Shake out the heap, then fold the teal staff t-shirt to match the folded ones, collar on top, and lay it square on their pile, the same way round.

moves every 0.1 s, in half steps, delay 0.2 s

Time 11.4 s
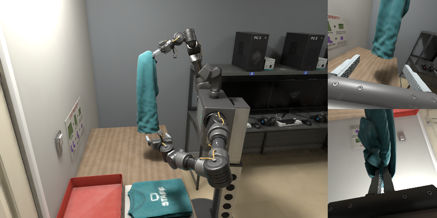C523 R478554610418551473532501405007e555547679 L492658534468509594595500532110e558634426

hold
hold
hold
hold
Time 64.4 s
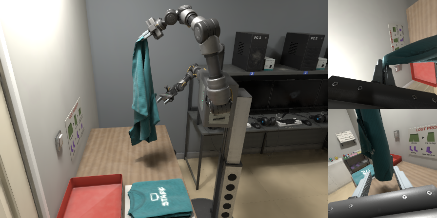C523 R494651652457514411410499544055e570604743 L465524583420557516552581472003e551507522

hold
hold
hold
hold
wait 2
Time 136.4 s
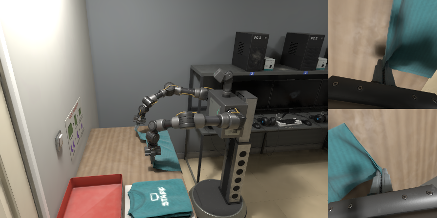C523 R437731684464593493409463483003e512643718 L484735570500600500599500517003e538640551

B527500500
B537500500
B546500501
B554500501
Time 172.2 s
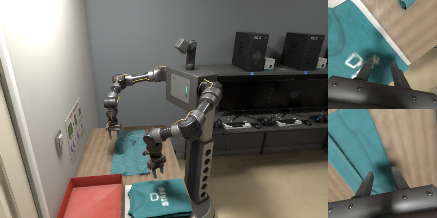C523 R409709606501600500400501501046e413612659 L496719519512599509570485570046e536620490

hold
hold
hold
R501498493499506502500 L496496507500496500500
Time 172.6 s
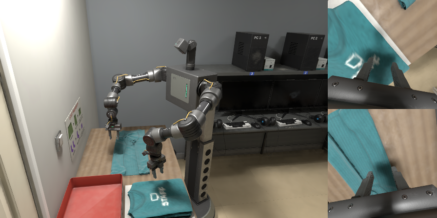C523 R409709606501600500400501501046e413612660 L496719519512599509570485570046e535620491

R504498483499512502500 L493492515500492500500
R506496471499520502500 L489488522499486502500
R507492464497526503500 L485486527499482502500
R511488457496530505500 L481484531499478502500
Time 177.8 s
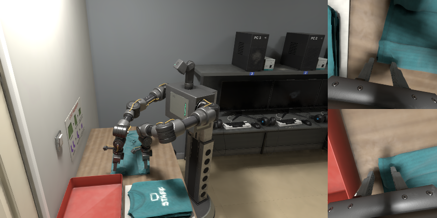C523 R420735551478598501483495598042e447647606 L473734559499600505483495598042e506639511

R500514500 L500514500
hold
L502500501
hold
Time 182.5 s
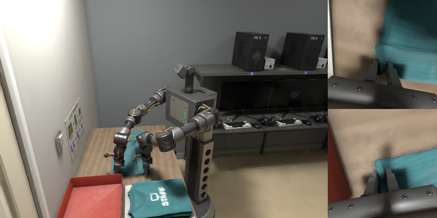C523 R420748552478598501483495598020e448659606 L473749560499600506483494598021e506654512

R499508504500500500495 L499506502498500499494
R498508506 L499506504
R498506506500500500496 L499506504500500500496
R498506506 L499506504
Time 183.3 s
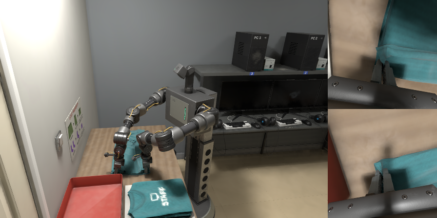C523 R420748554478598501483495598007e445659608 L473749561499600506483494598006e505654513

hold
R497506503 L500506500
hold
hold
hold
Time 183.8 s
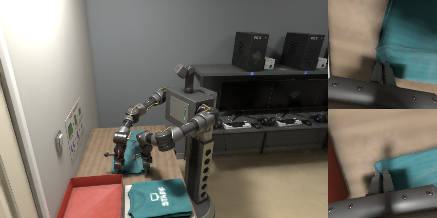C523 R420748554478598501483495598007e445659609 L473749562499600506483494598005e505654514

hold
R497504503 L500502500
R497502503 L500500500
R497500503
L502500501
R500492503 L500492503
R499482504 L499482504
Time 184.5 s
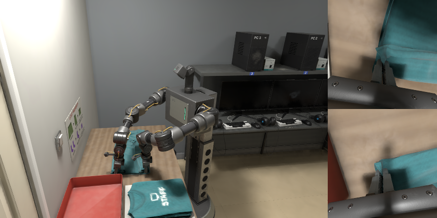C523 R419748555478598501483495598006e444659609 L472749562499600506483494598005e505654514

R498464509501502498500 L499466507500500500495
R498452511 L501452511
R498440517498500499500e464452527 L498442517
R497438521496500499500e457436534 L497438521502500501500
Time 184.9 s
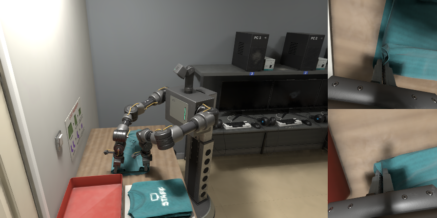C523 R419743556479598502484495599005e442656610 L472744563499600506483494598004e504651514

R493438526496500499500e459430539 L495438527503500500500e485438514
R495440527496500499500e466428537 L495440530503500500500e486432519
R497444531496498499500e469426539 L495442533503500500500
R497444534496500499500e472426542 L493442536504500501500
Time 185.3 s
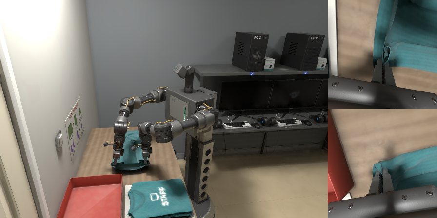C523 R418731560479598499484498599005e434644616 L472731568498600507483493598003e503641515

R497448537497500497500e475432544 L493448539
R494448540494500498500 L495450543503502500500
R492452546494498498500 L496454544506500500500
R492454546494498498500 L495456546506500500500
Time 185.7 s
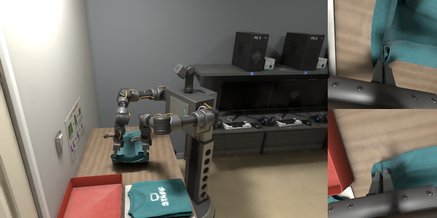C523 R418719567480598496483501599006e428630625 L470719575498600509483491598003e500632519

R492456549494500498500 L492456546504500501500e491452529
R494458550494500498500 L492458549504500501500e490446536
R493464554496500499500 L492462552504500501500
R491466556496500499500 L494464556506500500500
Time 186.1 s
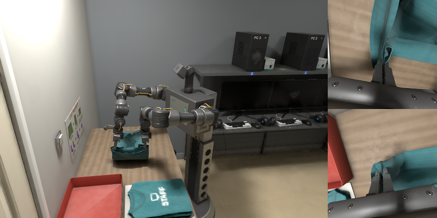C523 R416710577481598491483506598006e422622638 L469710584497599512483488598003e498624524

R490470557494500498500 L493470557506500500500
R489474559493498499500 L492474559506500500500
R493476560493498499500 L491476563504500501500
R495476561491500498500 L489476565506500502500
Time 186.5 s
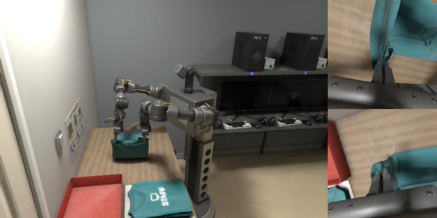C523 R414703589482597486482510598006e417617652 L468703596498599516483484597003e496618532

R495480561491500498500e490488582 L492478564506500502500
R493482563494500498500 L493478563507500501500
R492484562494498498500 L493482563
R492486562494498498500 L492486562504500501500
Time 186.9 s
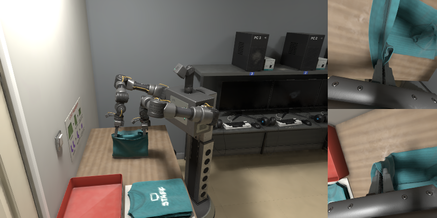C523 R413699602482596480482516597005e414615670 L466699609496598519483481597003e492617541

R490490560493500499500 L492488562506500502500
R491492556493500499500 L494492556506500502500
R495496546494500498500 L496496544504500501500
R498496533 L497498534
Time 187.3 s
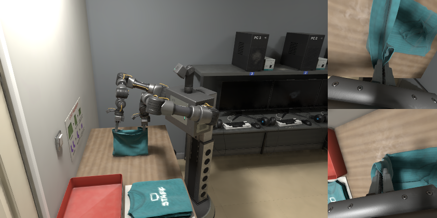C523 R411696614483596476481521596005e414615687 L464696622496597522484477596003e490616550

R498498517 L497498519503500500500
hold
hold
hold
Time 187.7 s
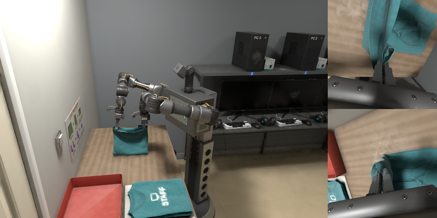C523 R410695620484595473482524595005e415617697 L463695628496597524484476596003e488616556

hold
hold
hold
hold
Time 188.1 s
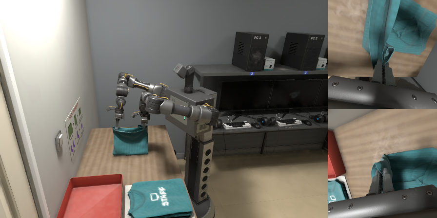C523 R410696620484595474482523595005e415617697 L463695628496597524484475596003e488616555

hold
R500500497 L501500498
R501500496499498502500 L501500498500498500500 B500500499
B500500497
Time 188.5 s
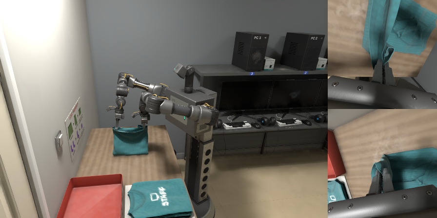C523 R410696620484595474482523596005e415617697 L463695628496597524484475596003e488616555

L501500498 B500500496
R501498496 L500500497 B500500495
R501498493 L501500496 B500500493
R502500489500498500500 L501498493500498500500 B500500492
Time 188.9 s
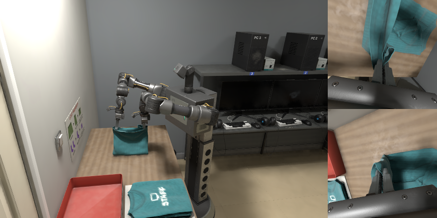C523 R410696621484595473481524595005e415617697 L463695628496597524484476596003e488616556

R502500489500496500500 L502498491 B500500491
R503500484 L501500490500496500500 B500500490
R503500481500496500500 L501500490 B500500489
R503500479500496500500 L500500487500496500500 B500500488
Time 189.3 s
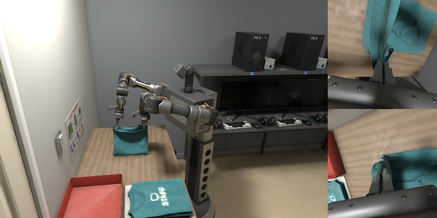C523 R410696622484595473482524596005e416617699 L463695629496597524485476596003e486616556

R501498477500496500500 L500500484500496500500 B500500487
R504498474500496500500 L502500483500494500500 B500500486
R504498471500494500500 L504500483500494500500 B500500485
R504498471500494500500 L503498481500494500500 B500500484
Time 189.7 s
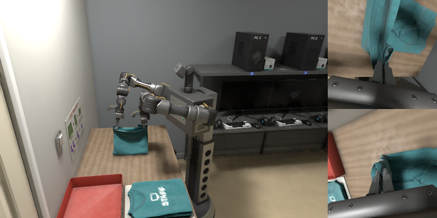C523 R410696623484595474483523596005e417617700 L463695630496597524486476596003e484617556

R503500469500494500500 L501498480500494500500 B500500483
R505500467500494500500e498492472 L501500480500494500500 B500500483
R504500464500492500500 L501500477500494500500 B500500482
R504498464500492500500 L502500476500492500500 B500500481
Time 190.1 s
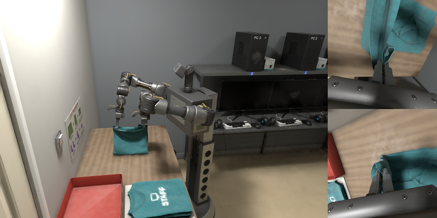C523 R410696624484595474484523596005e420617701 L463695630496597524486476596003e480617556

R504498461500494500500 L504500474500492500500e505494476 B500500479
R504500461499492502500 L504500474500492500500 B500500479
R504500459499492502500 L502500473500492500500 B500500478
R504500456498492499500 L502500473500492500500 B500500478
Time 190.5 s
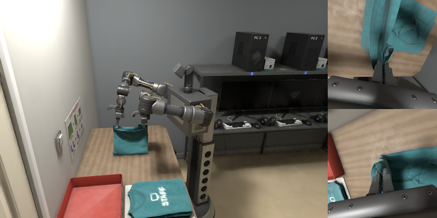C523 R410695625483595474485523596005e423615701 L463695631496597524486476596003e477617556

R504500453500492500500 L502498470500492500500 B500500477
R505500454500490500500 L502498470500492500500 B500500477
R506498453500490500500 L502500470500490500500 B500500476
R506498450500490500500 L502500470500490500500 B500500476
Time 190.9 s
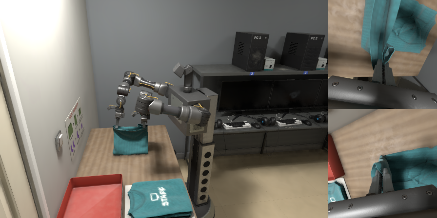C523 R410696625483595474485523596005e426616702 L463695631497597524487476596003e472616556

R506500450500490500500 L503500469500490500500 B500500476
R505500449500490500500 L503500469500490500500 B500500475
R505500449499490502500e499494455 L503500466500490500500 B500500475
R505498449499490502500 L502500467500490500500 B500500475
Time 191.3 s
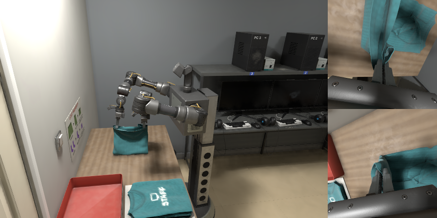C523 R410696626484595474485523596005e429616702 L463695632497597524487476596003e467616556

R505498449500490500500 L502500467500490500500 B500500475
R506500447500490500500 L505500467501490498500 B500500475
R506500447500490500500 L503500466501490498500 B500500475
R504500446500490500500 L502500464500490500500 B500500475
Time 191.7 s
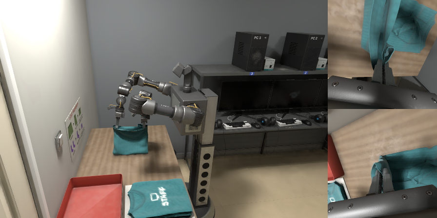C523 R410695626483595474485523596005e434615702 L463695632497597524488476596003e462617556

R504498446500490500500 L503500466500490500500 B500500475
R506498447499490502500 L503498466500490500500 B500500475
R506498447499490502500 L502498467500490500500 B500500475
R506500447500490500500 L502500467500490500500 B500500475
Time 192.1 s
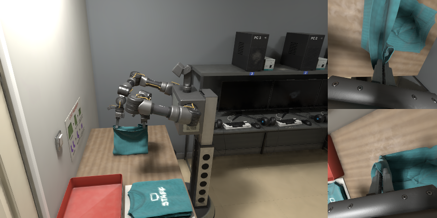C523 R410696626483595475485523596005e438615701 L463695632497597524488476596003e457617556

R505500449500490500500 L503500469500490500500 B500500476
R505500449500490500500 L505500467500490500500 B500500477
R505500449500490500500 L502500467500490500500e508490472 B500500477
R506500450500490500500 L502500467500490500500e506492471 B500500477
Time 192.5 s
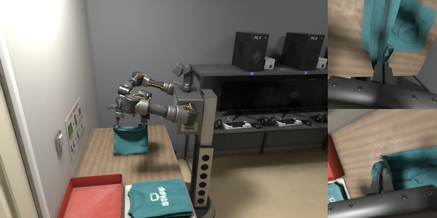C523 R410696626483595474485523596005e443616700 L463695632497597524488476596003e452617557

R505500451499490502500 L502500470500490500500 B500500478
R505500454499490502500 L502500470500490500500 B500500479
R504500453498490499500 L502500470500490500500 B500500479
R505498454500490500500 L502498470500492500500 B500500480
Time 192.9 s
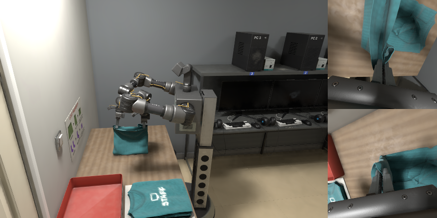C523 R410696625483595474485524596005e447616698 L463695632497597524487476596003e448616558

R504498456500492500500 L504498471500492500500 B500500481
R505498457500492500500 L502500473500492500500 B500500482
R504500459500492500500 L502500476500492500500 B500500482
R504500461500492500500 L502500476500492500500 B500500483
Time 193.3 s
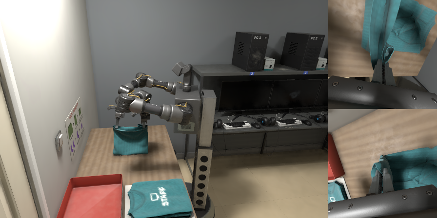C523 R410695625484595474484524596005e451617696 L463695631497597524487476596003e444616559

R503500463500494500500 L502500476500492500500 B500500484
R504500464499494502500 L501500477500494500500 B500500486
R504500464499492502500 L503500479500494500500 B500500486
R503498469500494500500 L501498480500494500500 B500500487
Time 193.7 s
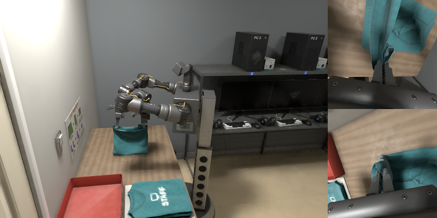C523 R410696624484595474484524596005e455617693 L463695631496597524486476596003e440616561

R504498471500494500500 L502498483500494500500 B500500488
R504498474500494500500 L502500483500494500500 B500500490
R504500474 L502500483500494500500 B500500491
R502500476500496500500 L502500486500496500500 B500500491
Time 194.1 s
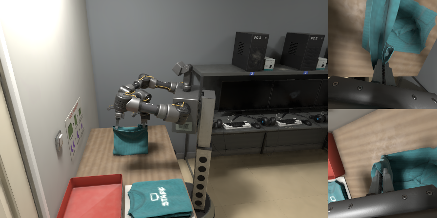C523 R410696623484595474483524596005e457618691 L463695630496597524486476596003e438615561

R501500480500496500500 L502500489500496500500 B500500492
R502500483500496500500 L502500489 B500500494
R502500486500496500500 L501500490500496500500 B500500496
R502500486 L501500490 B500500496
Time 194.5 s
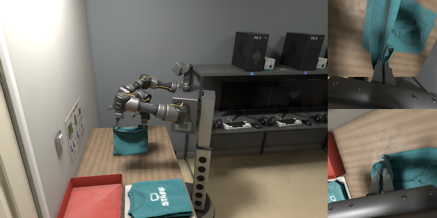C523 R410696622484595474483524596005e459618688 L463695629496597524485476596003e437615562

R502498489 L501500493
R502498491500498500500 L501500496500498500500
R501500493 L501498496
hold
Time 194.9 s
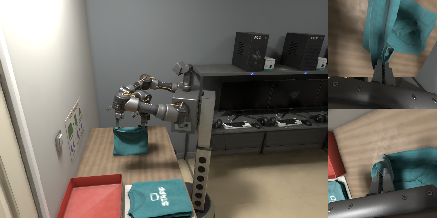C523 R410695621484595474482524596005e460619686 L463695628496597524484476596003e436615561

R501500496 L501500498
hold
L500500500
hold
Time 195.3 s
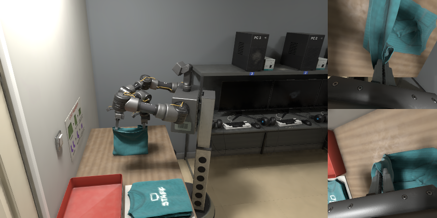C523 R410696620485595473481524595005e461619685 L463695628496597524484476596003e436615561

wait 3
R499500510 L501500511
R499502523 L499500523e502486525
R496502539 L497502537e503476539
R497502550 L494502547e502480547
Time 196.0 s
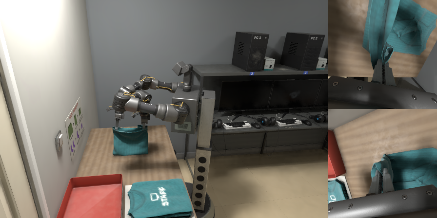C523 R410696621485595474481523595005e460619686 L463695629496597524483476596003e436615561

R496504557 L493504554500500500500e498496551
R494506559 L491504556500500500500
R492508559 L491506556
R490508560499498502500 L491508556500500500500
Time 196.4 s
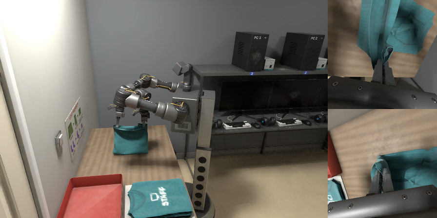C523 R409697631484595473481524595005e459618695 L462696639496597523484476596003e436612571

R492512559500498500500 L493512557
R492514559 L492514559497500500500
R493518554 L493518557
R495522551500500497500 L494522553
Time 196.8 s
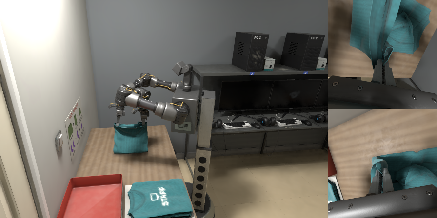C523 R407699643484595473480524595005e459619706 L460698650496597522483477596003e436614582

R495526549 L494526550500500500500
R494528547500500497500 L492528549499500502500
R494530547 L492530552497498500500
R494530550501500498500 L494532553
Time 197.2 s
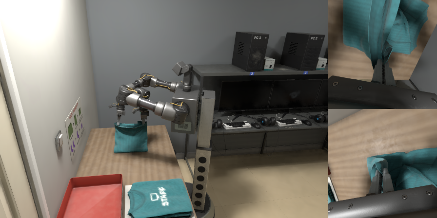C523 R406703654486595473481524595005e459622714 L459703661496598521484479596003e436618593

R494532550501500498500 L494532550
R492534549500500497500 L494532547500500500500
R493536544 L492534546497500500500
R493534544500500497500 L492536546
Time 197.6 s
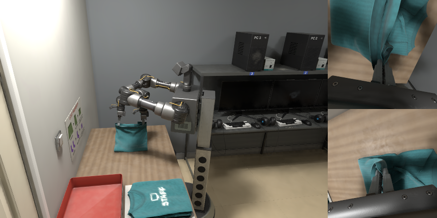C523 R405710664487596473481524595005e459625720 L457710672496598519483480597003e438623604

R494536547500500497500 L494536547
R494540547 L495536546500500500500e516524543
R493540544498500499500 L495538543
R493540542500500497500 L495538543497500500500
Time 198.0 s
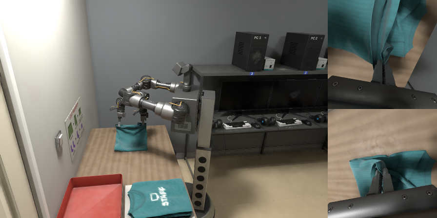C523 R403718674489596473481525595005e459630725 L456717682497598517483482597003e440629614

R494542540500500497500 L494540540e519536540
R496546539 L497542540e520542538
R497548537500500497500 L498546536500500500500
R497544534 L497546534
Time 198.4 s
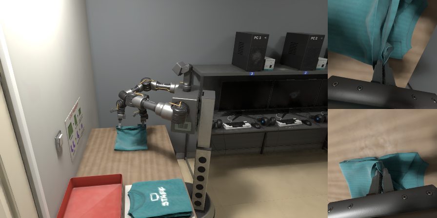C523 R402727682491596472482526595005e460636728 L454726690497599516483484597003e445635623

R497544531501498496500 L497544531499500502500
R495540527 L496542529
R496534520 L497534521
R498524514 L498526514500500500500
